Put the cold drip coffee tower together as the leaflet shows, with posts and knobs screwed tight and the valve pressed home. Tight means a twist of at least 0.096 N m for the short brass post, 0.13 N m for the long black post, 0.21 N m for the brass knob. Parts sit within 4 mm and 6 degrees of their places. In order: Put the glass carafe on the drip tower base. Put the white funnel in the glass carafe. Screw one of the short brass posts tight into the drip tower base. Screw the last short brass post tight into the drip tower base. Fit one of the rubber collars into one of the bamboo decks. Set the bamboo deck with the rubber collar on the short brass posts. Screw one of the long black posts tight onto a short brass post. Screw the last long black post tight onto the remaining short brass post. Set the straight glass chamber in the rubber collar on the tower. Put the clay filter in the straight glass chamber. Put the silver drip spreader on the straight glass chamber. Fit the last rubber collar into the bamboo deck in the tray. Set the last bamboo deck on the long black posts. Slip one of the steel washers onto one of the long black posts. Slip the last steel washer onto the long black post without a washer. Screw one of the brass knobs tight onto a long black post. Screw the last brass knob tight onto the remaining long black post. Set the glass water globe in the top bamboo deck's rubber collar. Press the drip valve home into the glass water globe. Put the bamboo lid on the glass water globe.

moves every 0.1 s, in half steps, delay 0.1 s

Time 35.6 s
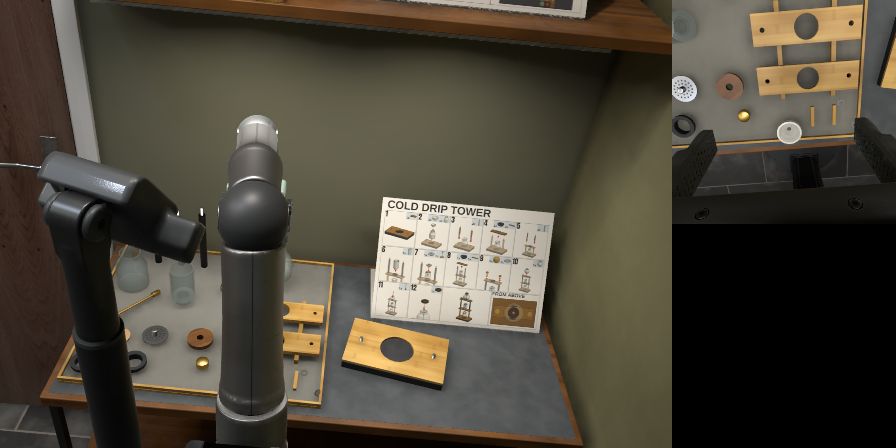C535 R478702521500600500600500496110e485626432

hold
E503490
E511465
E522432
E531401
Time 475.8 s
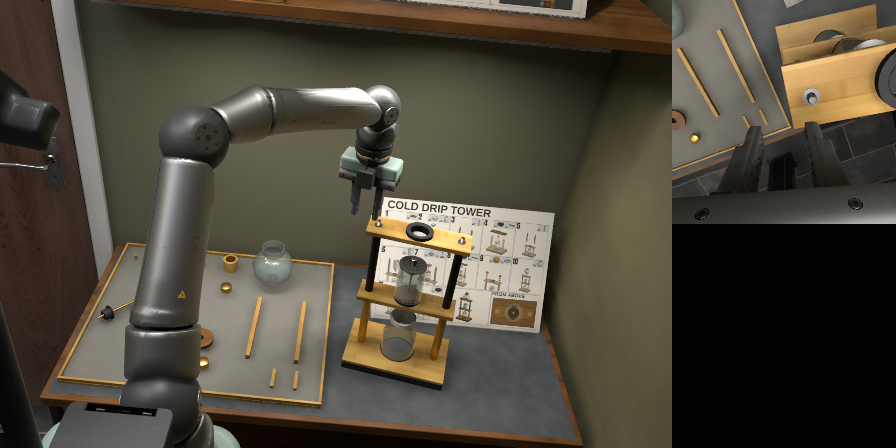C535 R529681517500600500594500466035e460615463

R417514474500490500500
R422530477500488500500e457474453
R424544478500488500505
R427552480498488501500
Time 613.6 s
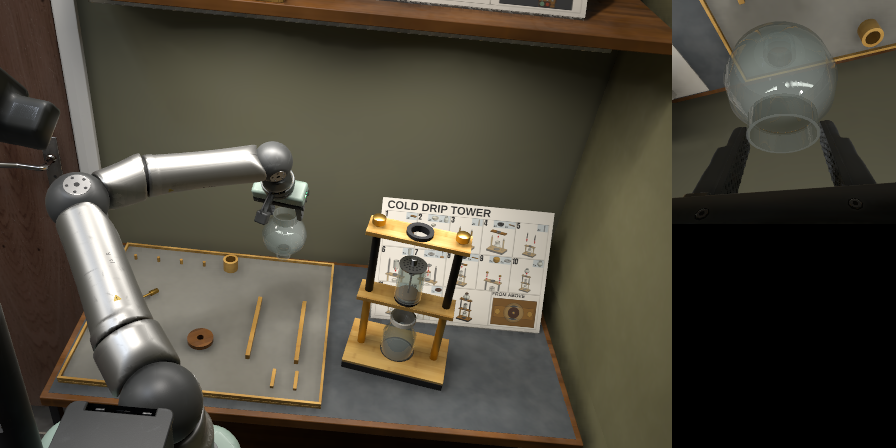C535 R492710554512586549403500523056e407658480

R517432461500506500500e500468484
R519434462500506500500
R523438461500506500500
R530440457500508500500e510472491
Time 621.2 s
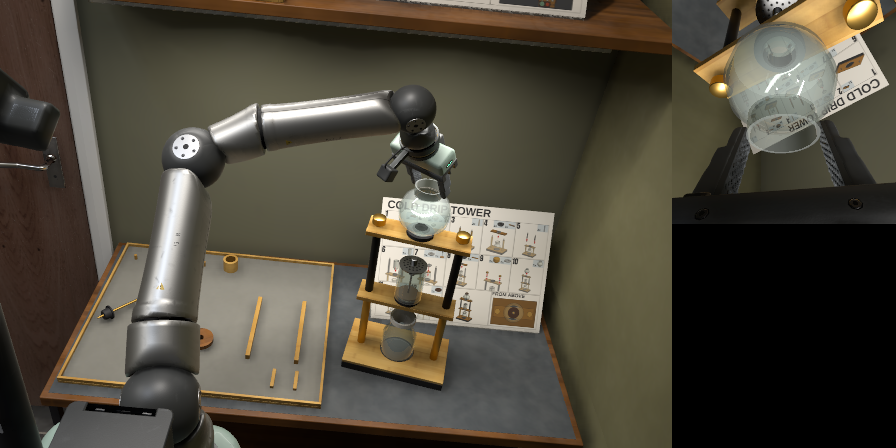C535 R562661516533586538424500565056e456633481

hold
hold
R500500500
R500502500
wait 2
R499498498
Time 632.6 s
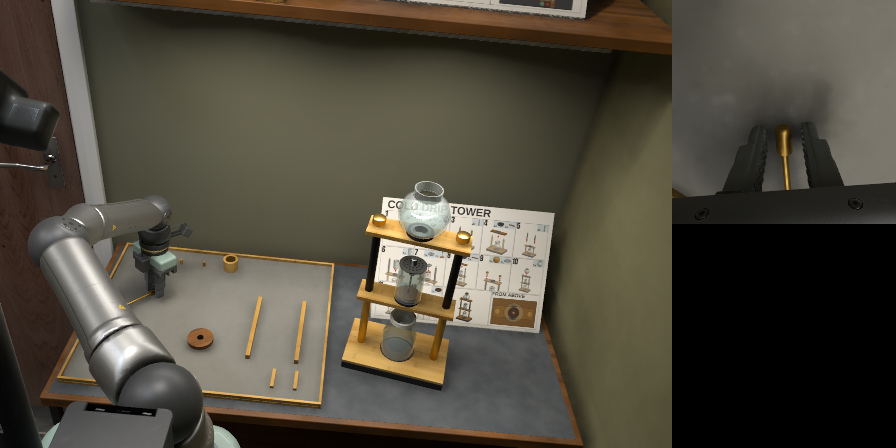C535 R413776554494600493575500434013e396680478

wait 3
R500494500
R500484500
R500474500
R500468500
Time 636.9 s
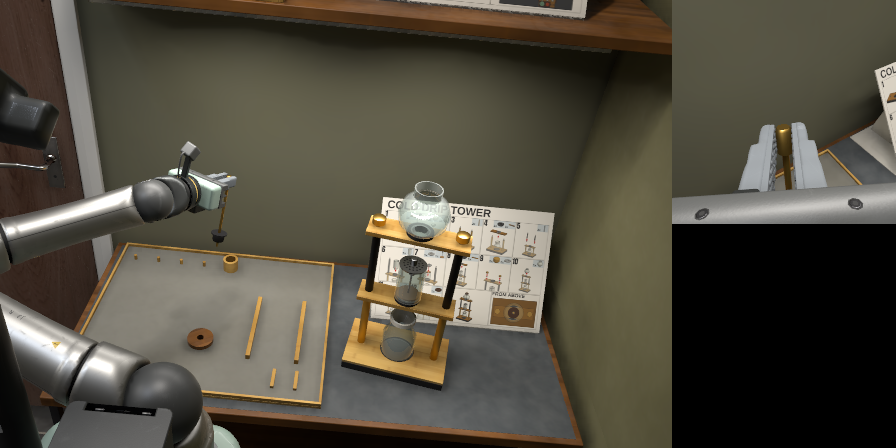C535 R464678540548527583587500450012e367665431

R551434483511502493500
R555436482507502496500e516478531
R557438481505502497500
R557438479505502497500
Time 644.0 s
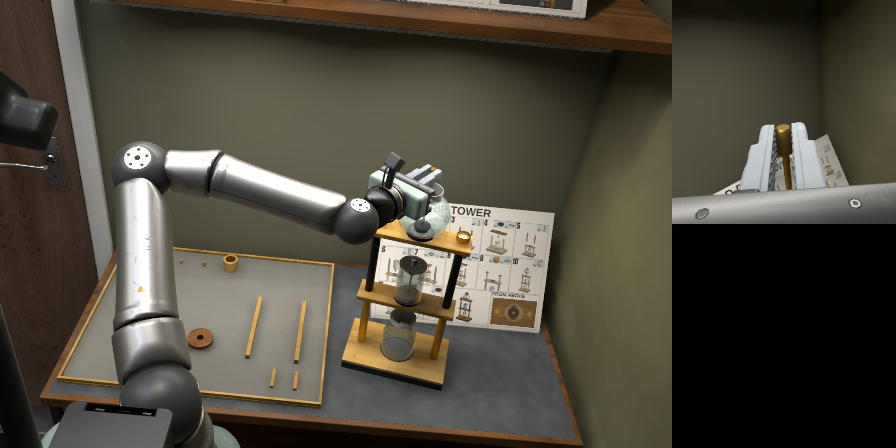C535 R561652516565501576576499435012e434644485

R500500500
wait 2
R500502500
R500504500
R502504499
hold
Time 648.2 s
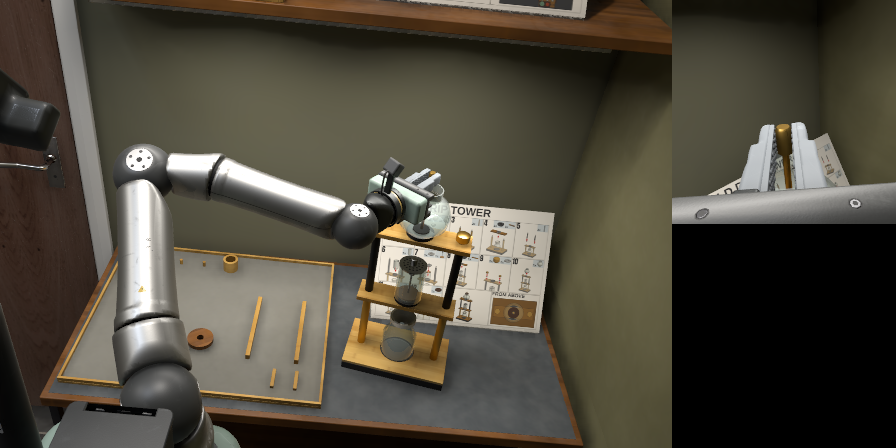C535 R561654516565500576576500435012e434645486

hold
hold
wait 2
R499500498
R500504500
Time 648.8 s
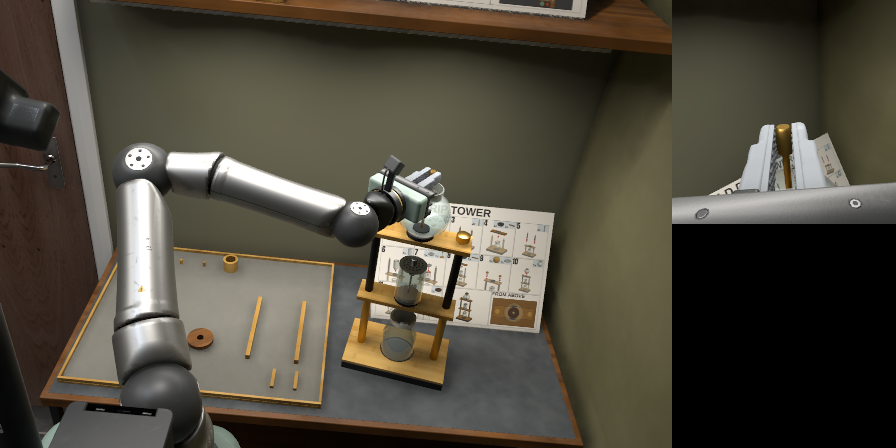C535 R561653516565500576576500435012e434645485

R500506500
hold
R499502498
hold
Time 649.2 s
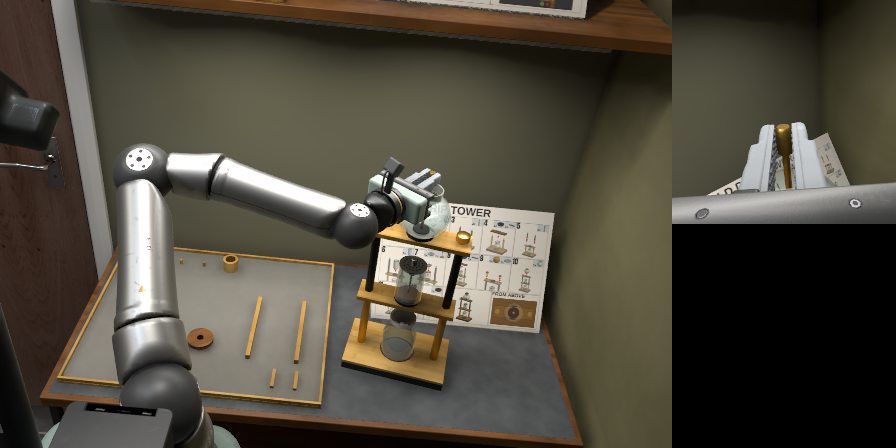C535 R561654516565500576576500435012e434645485

R500502500
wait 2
R500502500498500501520
R500500500
hold
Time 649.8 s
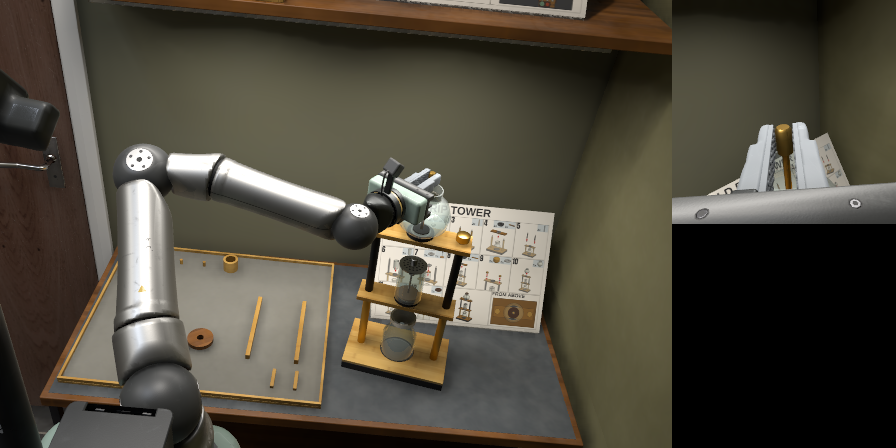C535 R561654516565500576576499435028e434645486

hold
hold
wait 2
R495500495
R489498488
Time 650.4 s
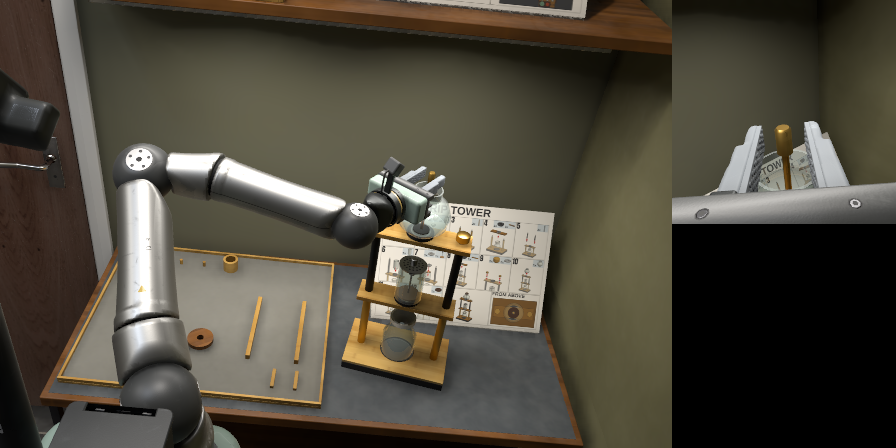C535 R561654516565501576576499435032e434645485

R483496482
R481496476
R479498474
R479498474
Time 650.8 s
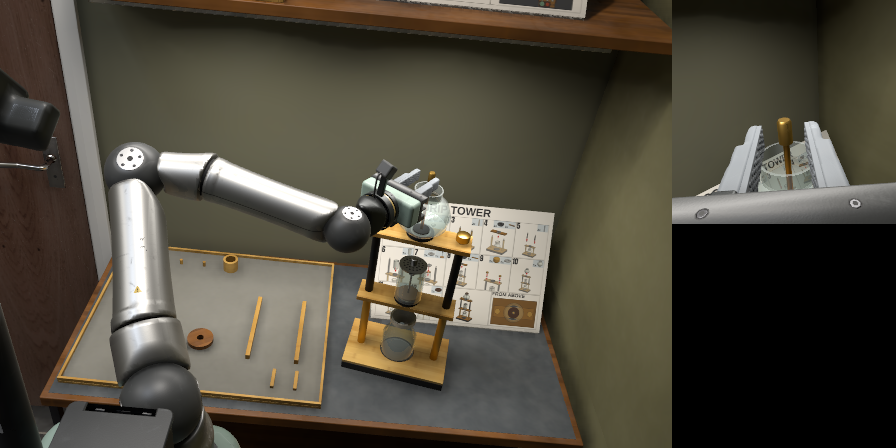C535 R557653511565501576576499435032e431644484

R482498480
R488498487
hold
R499500498
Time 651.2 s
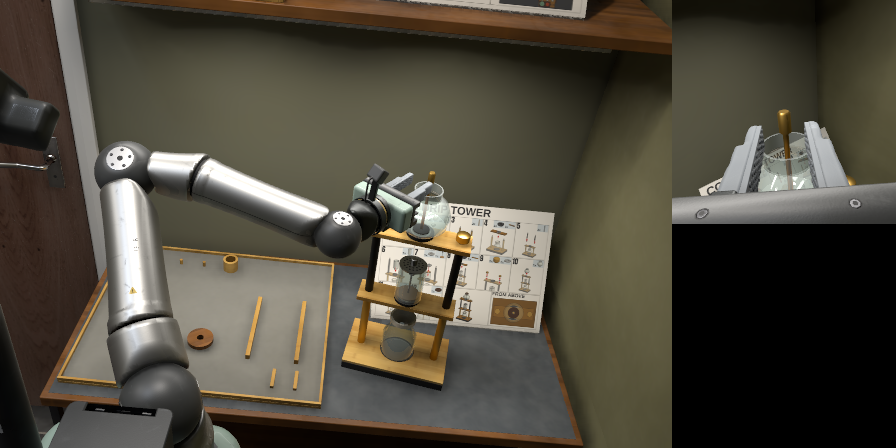C535 R554653507565501576576499435032e428643482

hold
hold
R479504499501498510500
R456508497502496522500
R432508493504496532500
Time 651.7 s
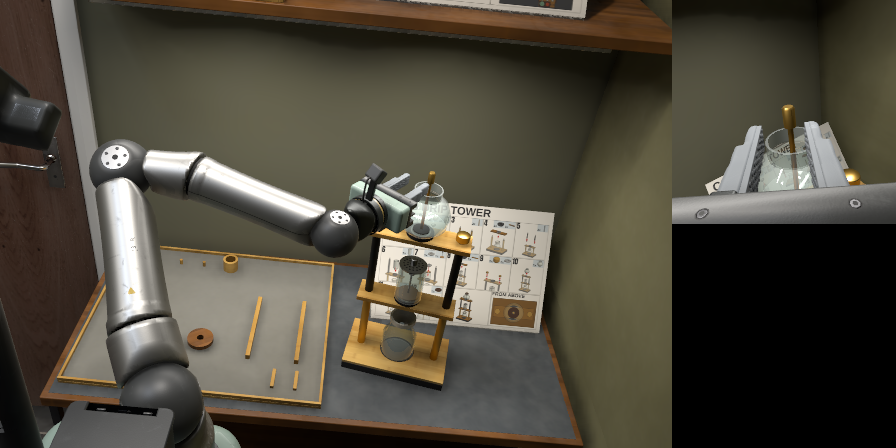C535 R551654507564504576576504436032e426641481

R416512493504494540500
R407514491503494545500
R409514491502494547505
R418522496504498547500e444458405
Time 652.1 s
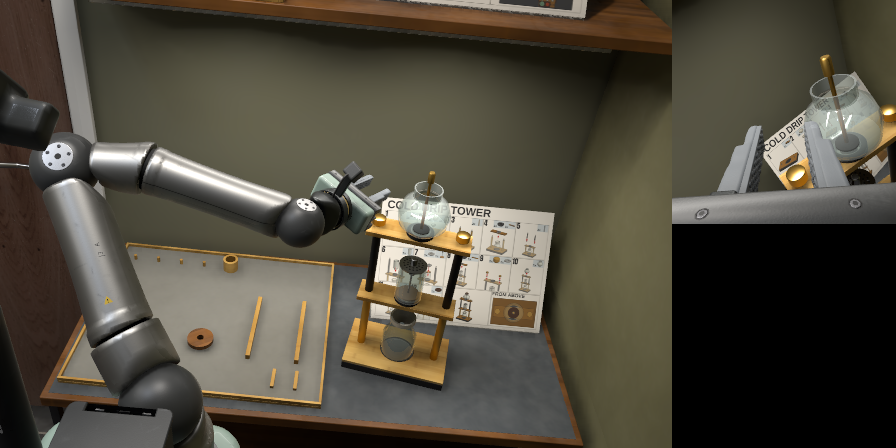C535 R532656505557520579574529439032e411630464

R430532500505506544500
R439542505507512544500
R448548507507518544504
R451550509507518544500
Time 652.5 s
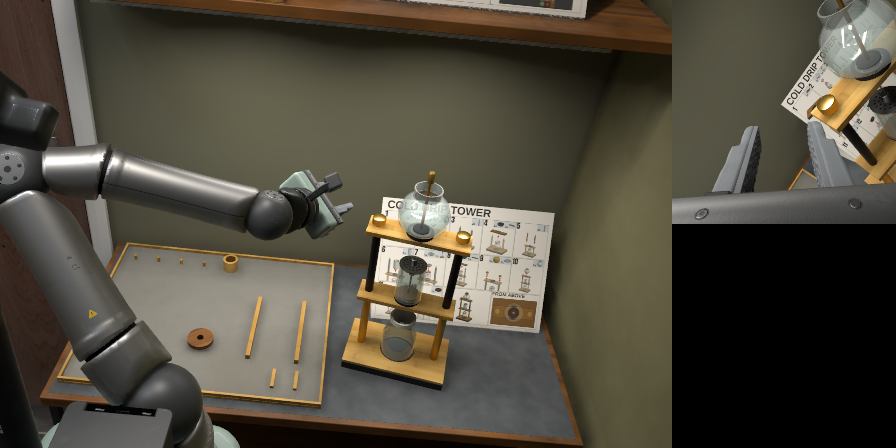C535 R517664505552535578556555438041e400625447

R449552509507518544503e487478443
R451554509505520544500
R451554509505520544503
R449552509507518544500
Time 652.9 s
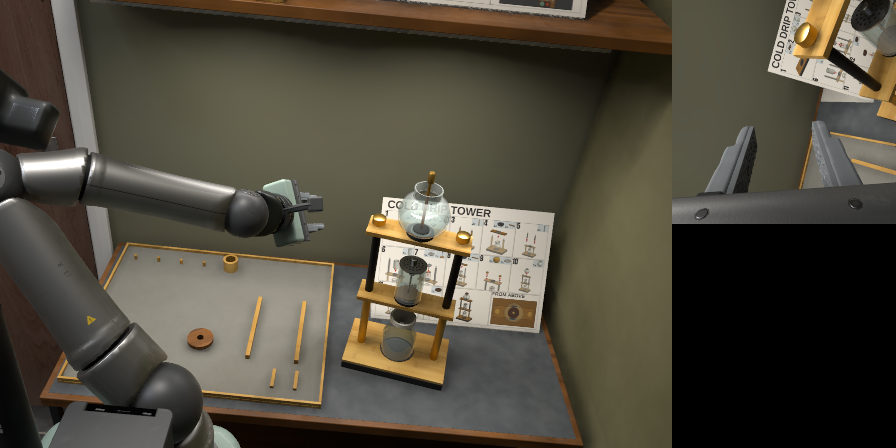C535 R506676507550548572525572435047e396621435

R447552510507518544503
R448552507507518544500
R449550509507518544504e542460462
R447550510505518544500
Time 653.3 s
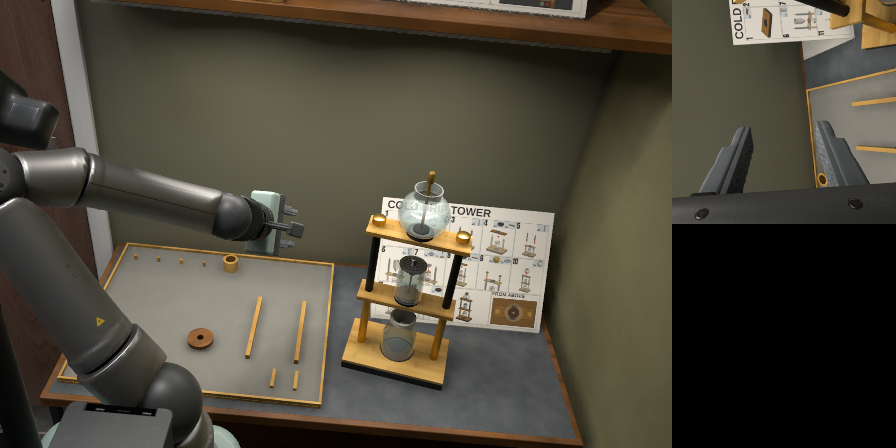C535 R495687509542560569490578438054e400614426

R447550510505518544503
R447550512507520544500
R447550512507520544503
R449550509507518544500
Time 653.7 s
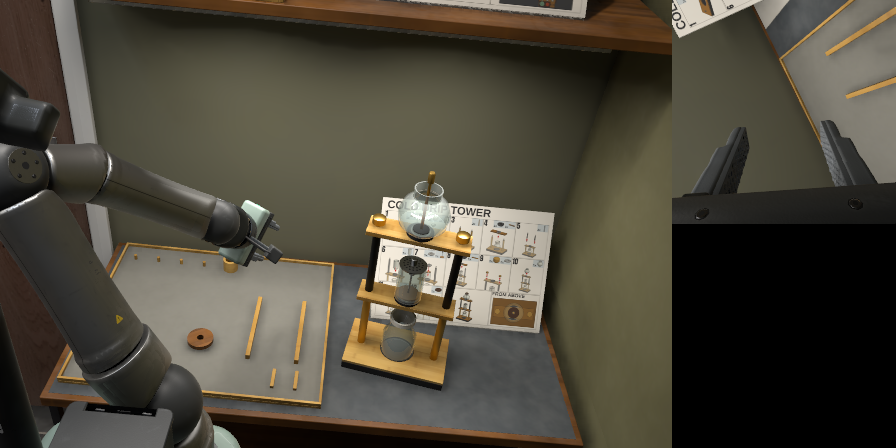C535 R483698512530568567456572446060e411607421

R449550509507518544504
R451554509502524539500
R453560508499530535503
R453562508496534534500
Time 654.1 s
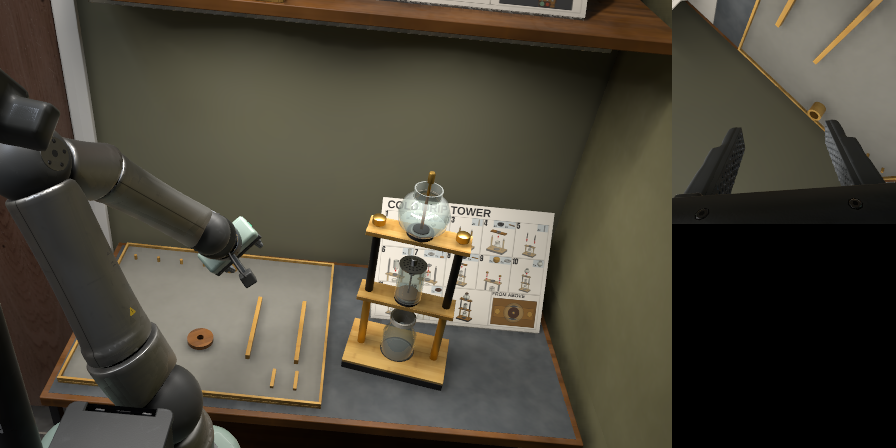C535 R472710514520574565428555459067e416605425

R453562510496534532503
R457562509496534532500
R455564510494534534504
R455564510494534534500
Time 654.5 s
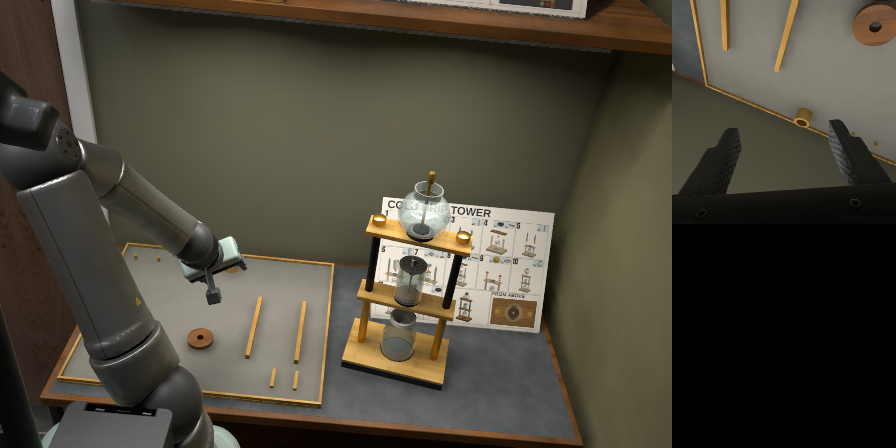C535 R462724516517580558408534480074e416608434

R454564508496534534503
R454564508496532532500
R458562507495530530500
R469562506498522523500
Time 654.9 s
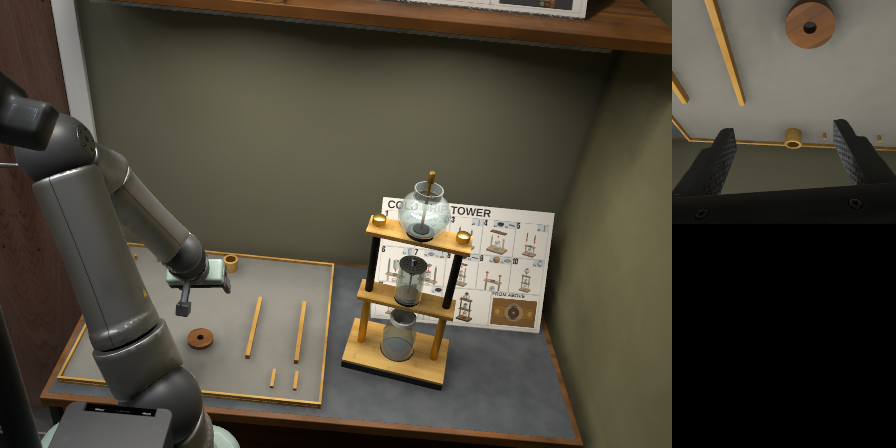C535 R452739518510585551401509504077e417612445

R480562503499512513500
R490564501499506504500
R498562501501502502504
R498550501
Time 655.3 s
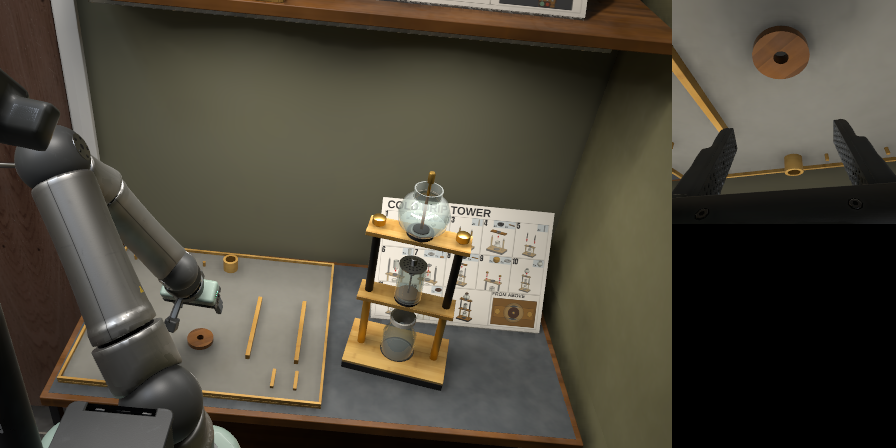C535 R448753518507586550401500514077e411623456

R500536500500498500500
R499518498500498500497
hold
hold
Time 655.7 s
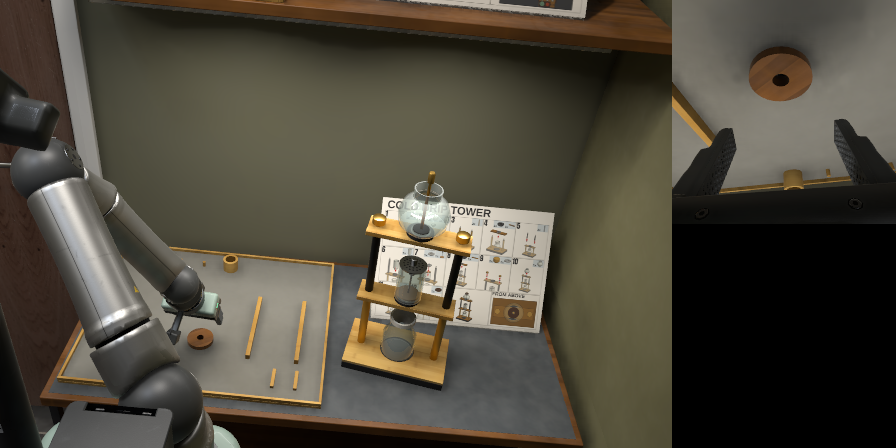C535 R448759518507586550401500513078e406631461

hold
hold
hold
R500510500
R502520499500500500503
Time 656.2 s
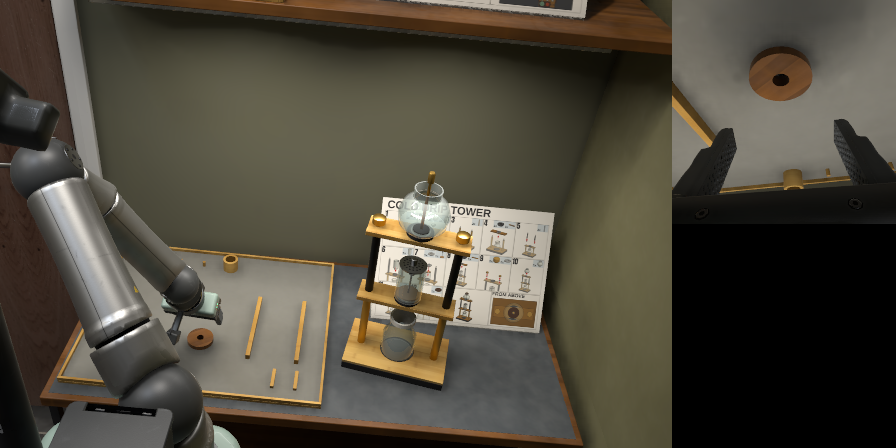C535 R448759518507586550401500513078e406631461

R499530498
R499536498500500500497
R499536498
R502532499
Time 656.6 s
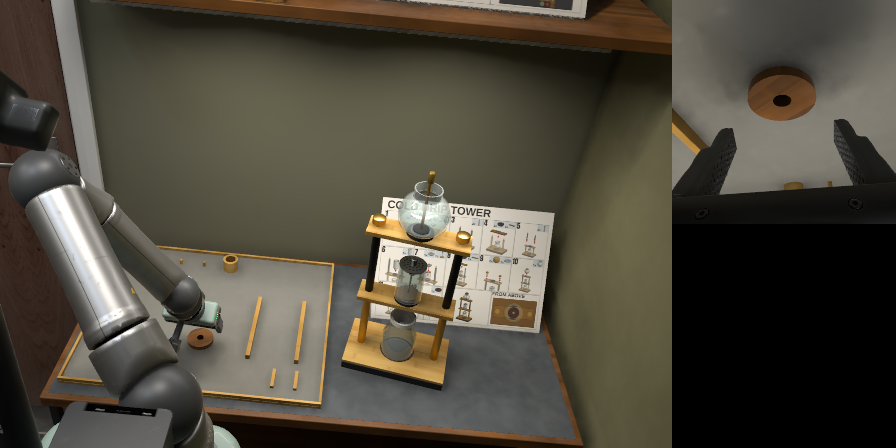C535 R448766518507586550401500513078e402638464

R500526500500500500507
R499524498
R499518498
R500512500
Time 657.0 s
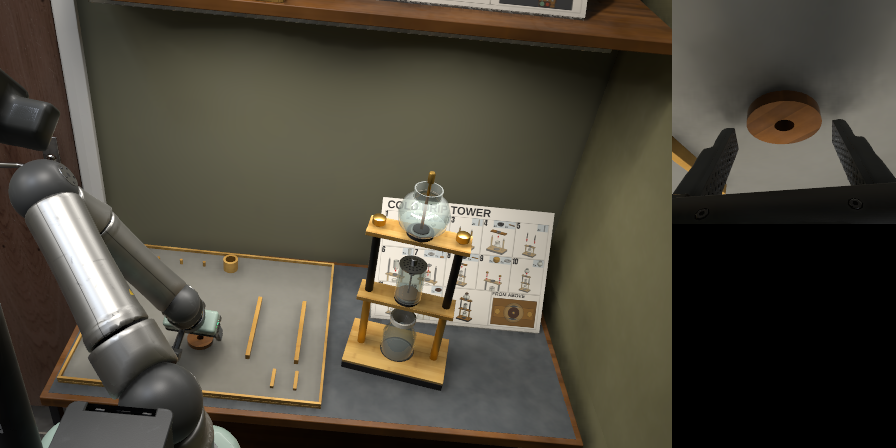C535 R448772518507586550401500513075e400645467

hold
hold
hold
R500500500500500500493
hold
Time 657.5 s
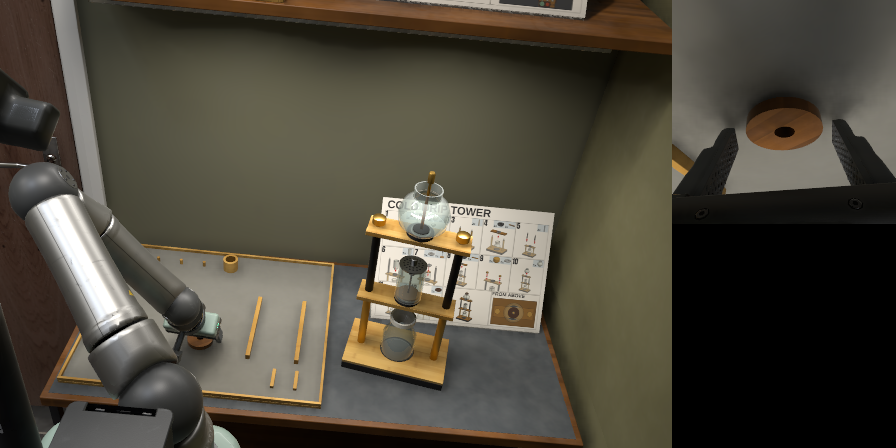C535 R448773518507586550401500513075e399646468

R500500500500500500493
hold
R500500500500500500493
hold
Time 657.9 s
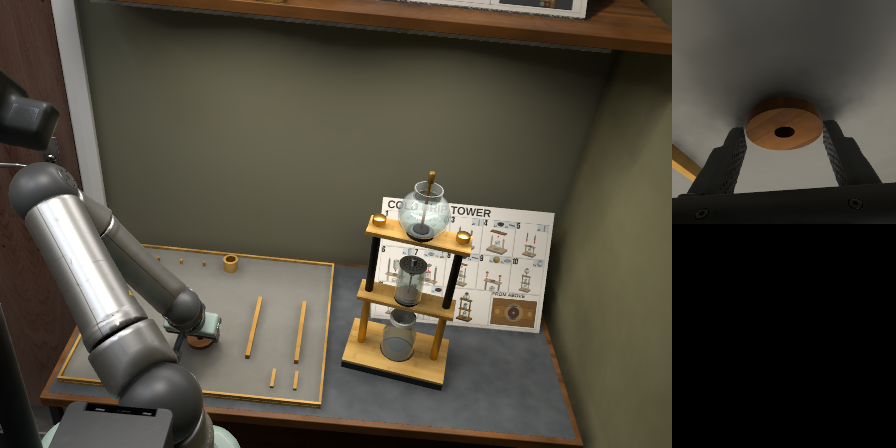C535 R448773518507586550401500513061e399647468

R500500500500500500493
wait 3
R500490500
R500480500
R500468500
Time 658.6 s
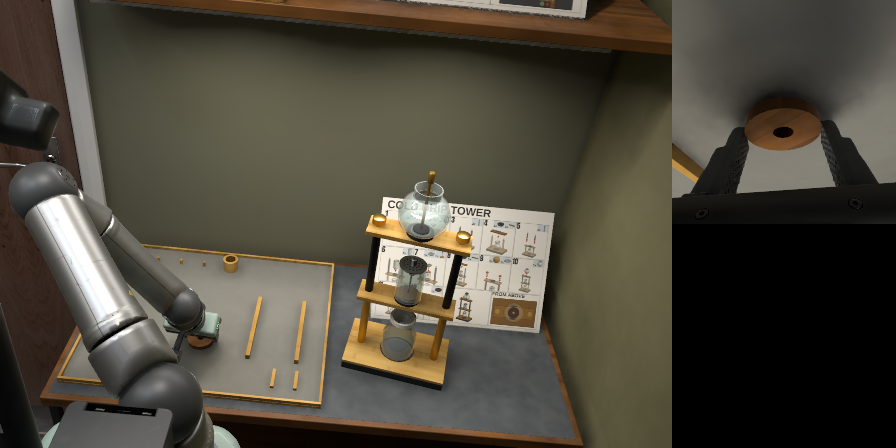C535 R448772518507586550401500513057e399646467

R502458499
R508450498500502500500
R514444498
R526434497498504501500
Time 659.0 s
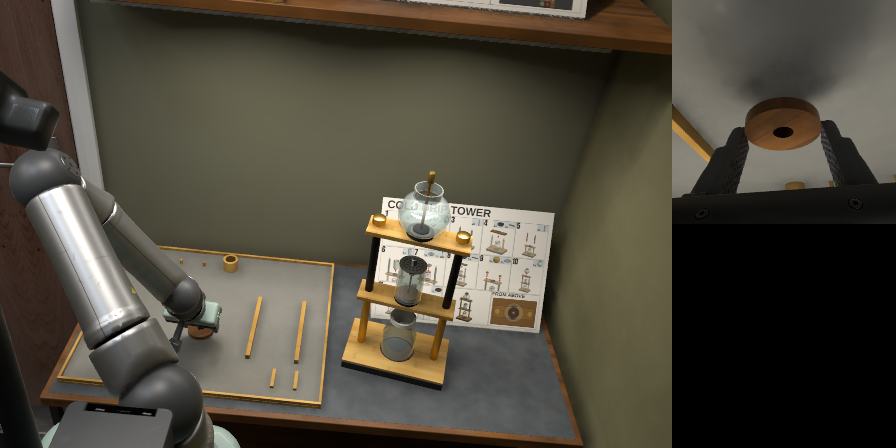C535 R449764518507586550401500513057e403636463

R534426495498504501500
R536422497500504500500
R538422496499506498500
R540422496500506500500
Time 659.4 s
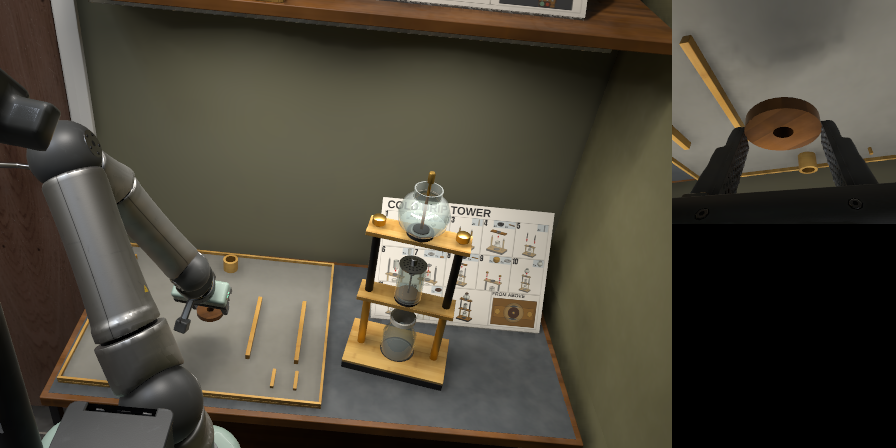C535 R455748517508586550401500516057e417619456

R538424496500504500500
R532434498500504500500
R526444497500504500500
R524452496500504500500
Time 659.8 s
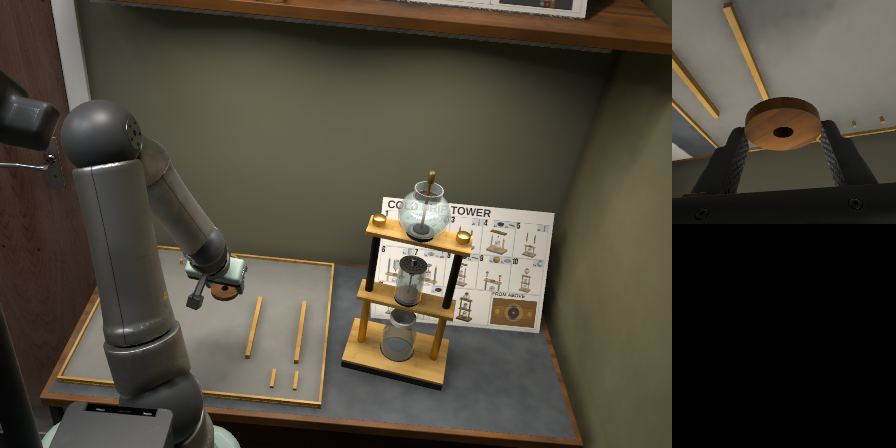C535 R463732516510586549402500520057e435605443

R518464497
R513474501e575484472
R511478501500502500500
R512476499
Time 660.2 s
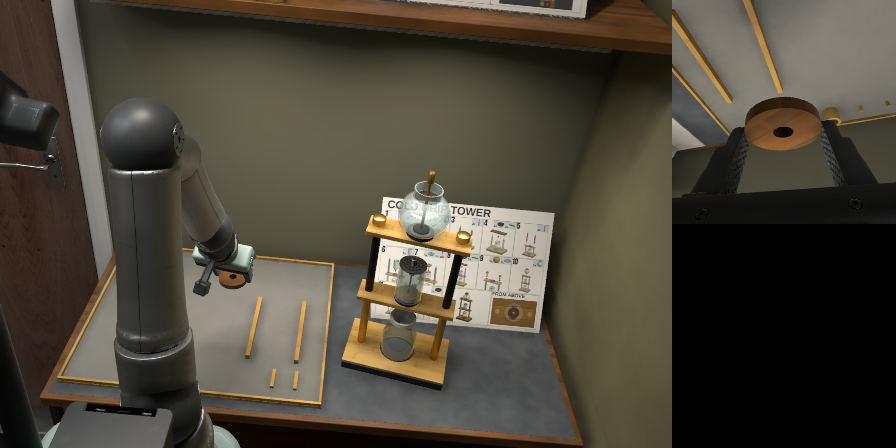C535 R467723515511586549402500521057e452599434

R510478497
R510482499
R510482499
R510476499500502500500
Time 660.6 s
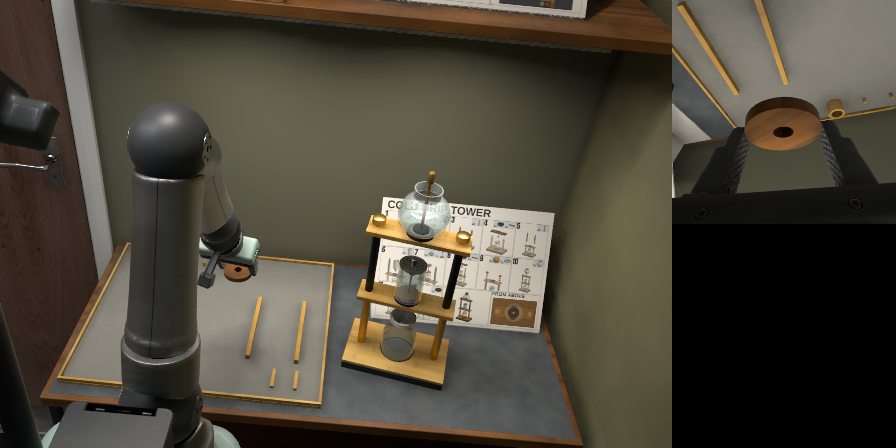C535 R470718515512586549403500523057e460597429

R520460499500504500500
R528446497500504500500
R524454496
R514472498500502500500
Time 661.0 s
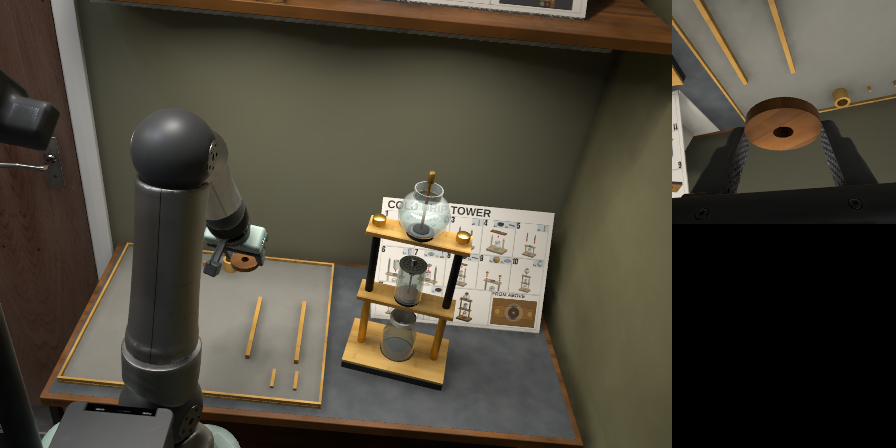C535 R474710515513586549403500525058e462596421

R511482501
R510484499
R510486497
R508486498500502500500
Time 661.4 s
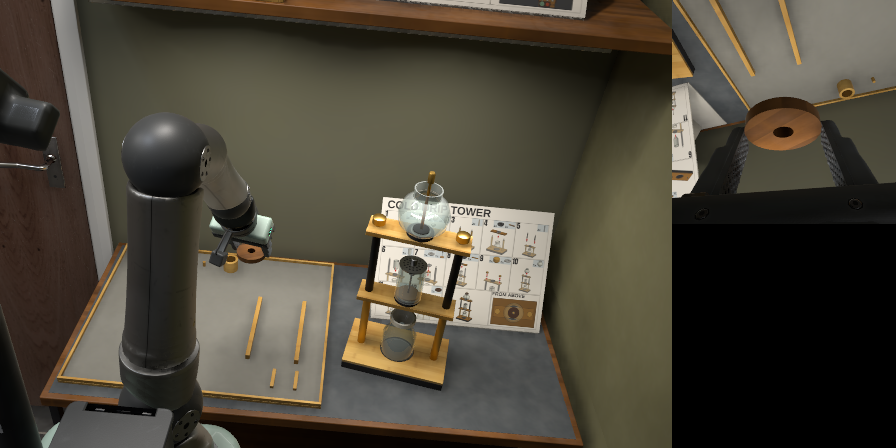C535 R477705514513586549403500526057e461595418

R506486500
R508484500e506498490
R510486497
R512484497500502500500e509500487
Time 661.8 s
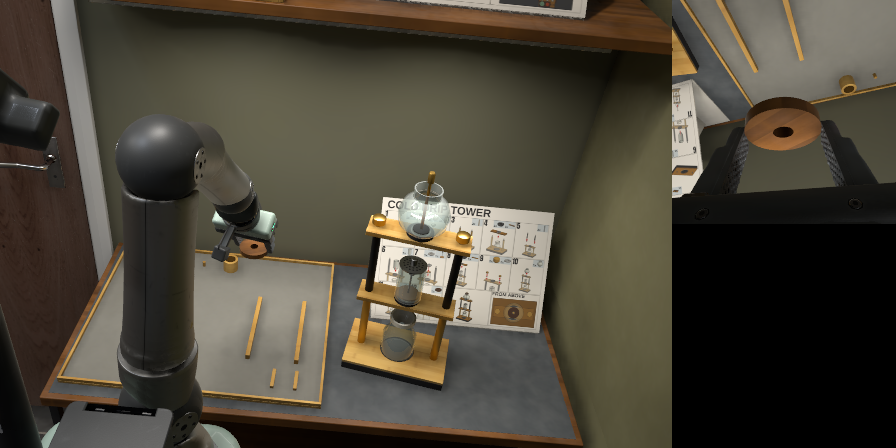C535 R478702514514586549404500526058e460595416

R510484499
R512484499500502500500
R512484497
R512484497501502502500
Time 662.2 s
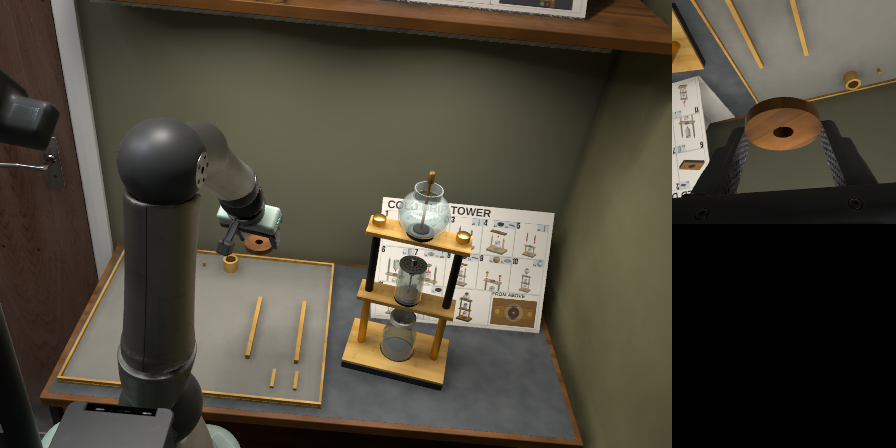C535 R481698514515586548404501528057e461594413

R514484498
R512484499500502500500
R510484497
R514484496500502500500
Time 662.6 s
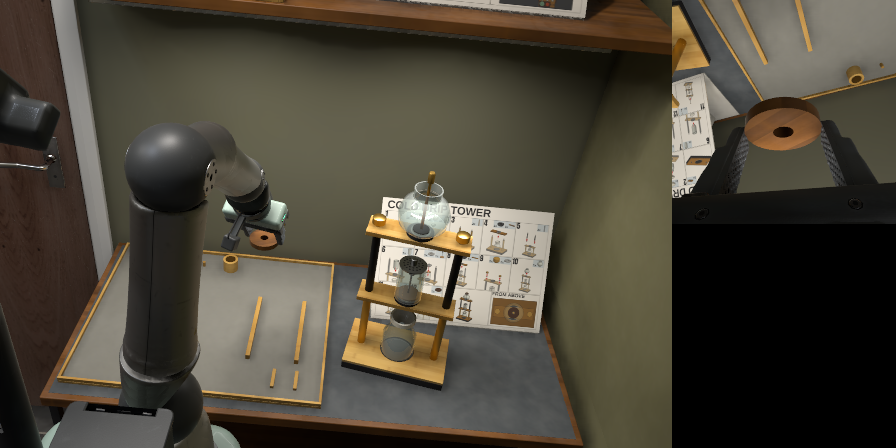C535 R484695513515586548404500529057e464594410

R514486498500502500500e524502488
R514484498500502500500
R530464494500506500500e548508471
R547444492500508500500e577516455
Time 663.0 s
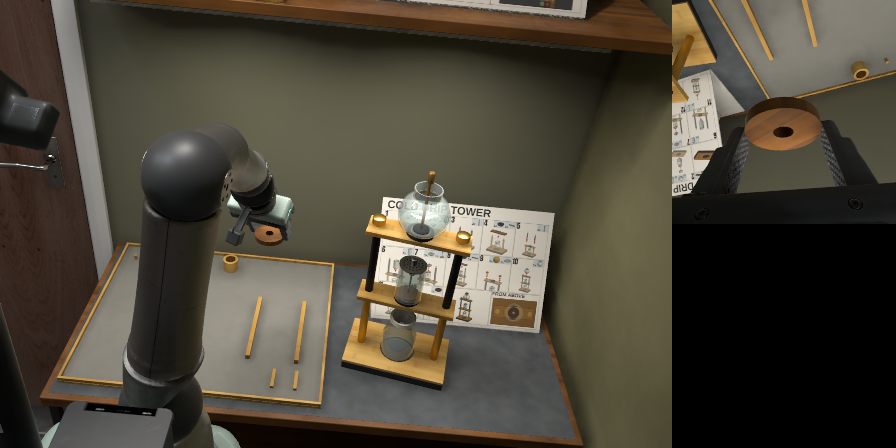C535 R486692513515586548405500530057e469595407

R558434491500510500500e587522455
R558434491500510500500
R556434492500510500500
R556436492500510500500
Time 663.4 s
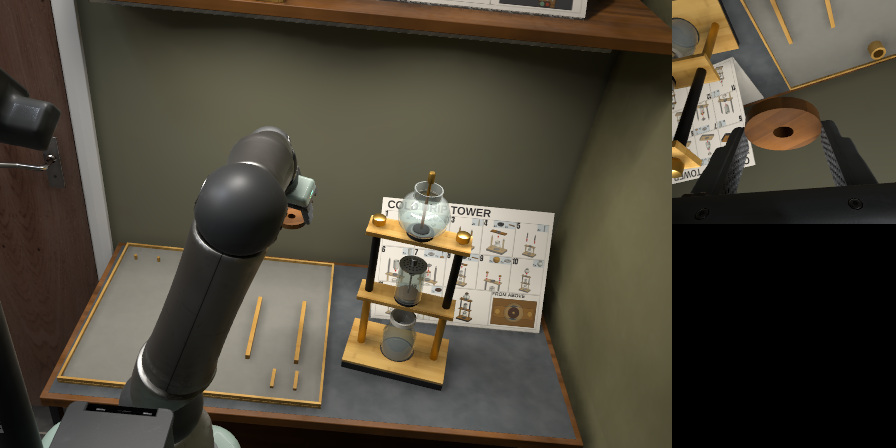C535 R498678511518586547407500537057e485599398

R556436494500508500500
R556434494499508498500
R556432494499510498500e503502495
R554434494500510500500
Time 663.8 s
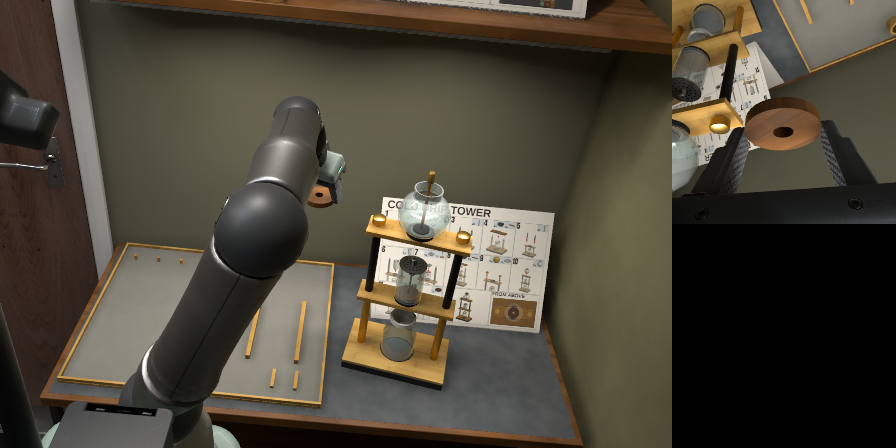C535 R510663509522586546410500543057e491601393

R557440496500510500500
R562448498500510500500e527512508
R567466505500510500500
R575482509500512500500
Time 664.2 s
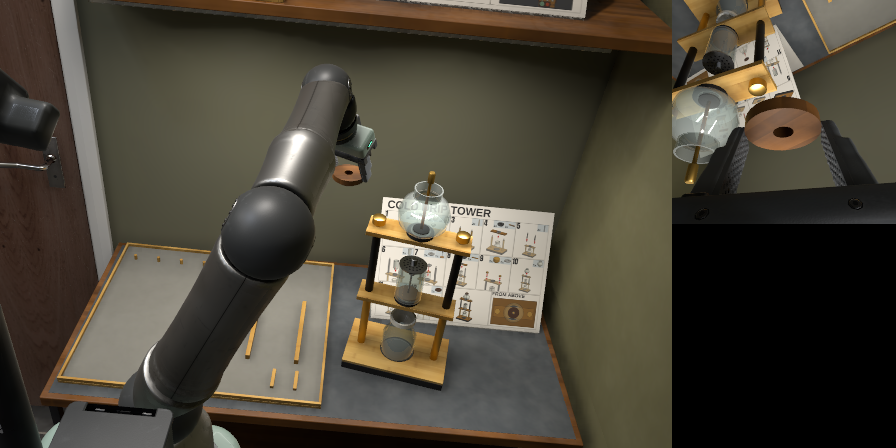C535 R523650508525586544413500550057e494603394

R575488511499512498500
R576490513499512498500
R574492514500512500500
R568492513502510499500
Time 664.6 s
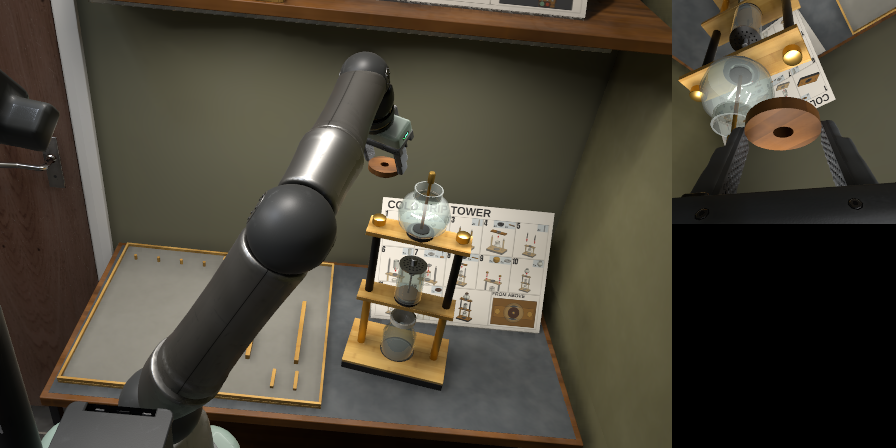C535 R540646510529587541418500557057e499605400

R557496512501508498500
R551502514499506498500
R548504517500506500500
R545502515500506500500
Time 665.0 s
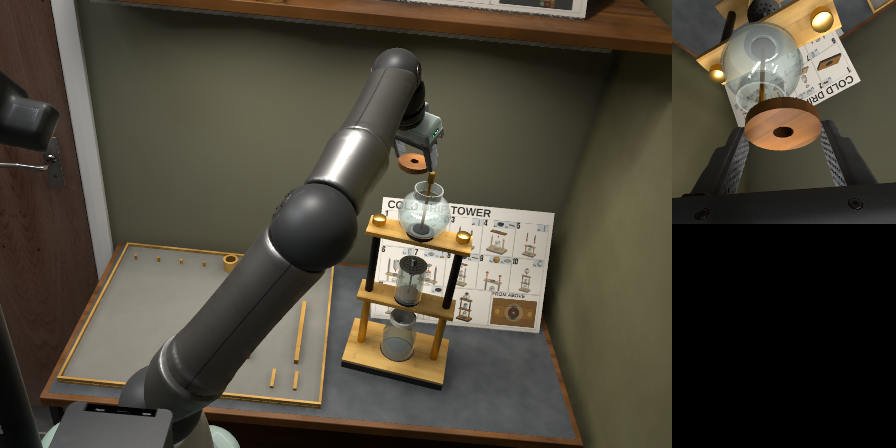C535 R553646513531587539422500562057e506608406

R536500511
R527500508501502498500
R516502504
R504500501500502500500
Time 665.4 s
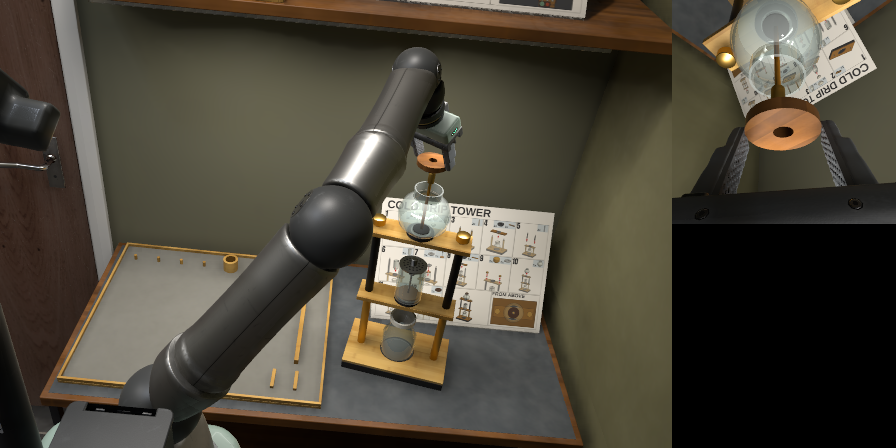C535 R561646516533586538424500565057e510612411

hold
hold
R499502498
R498504499
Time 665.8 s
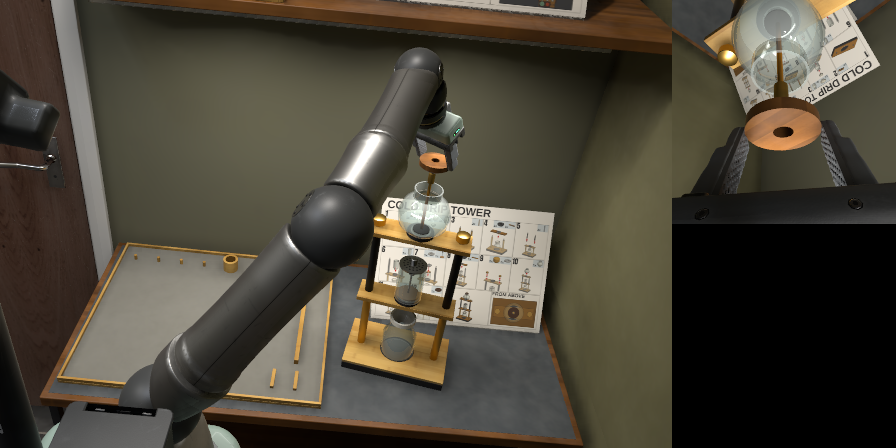C535 R562646516533586538424500565057e510612411

R498506499
R498508499
R498508499
R498506499
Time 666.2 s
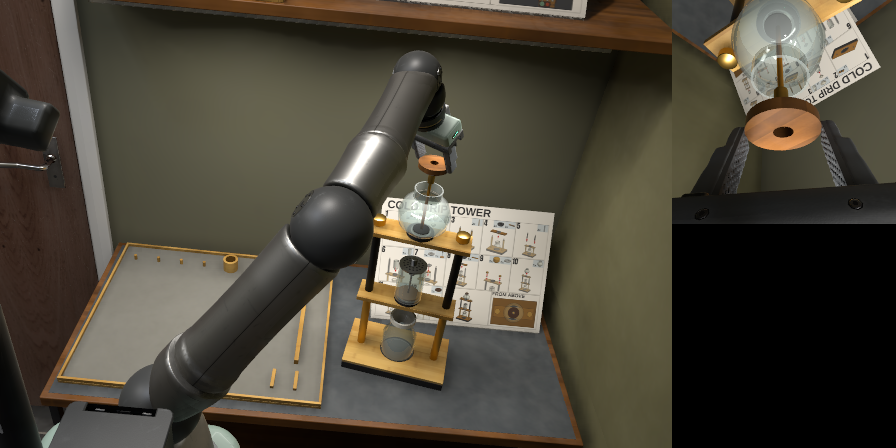C535 R562648516533586538424500565057e510612411

R500502500
hold
hold
hold
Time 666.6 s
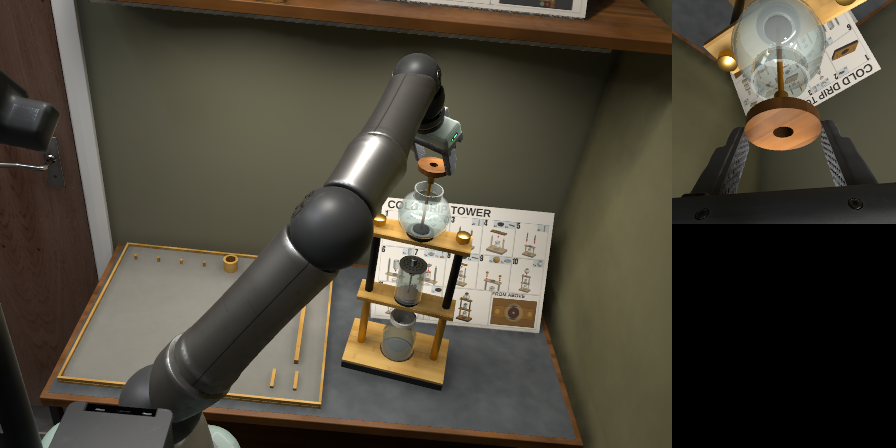C535 R561648516533586538424500565057e510612410

R500502500
R500506500
R500508500
R502508499
R502508499
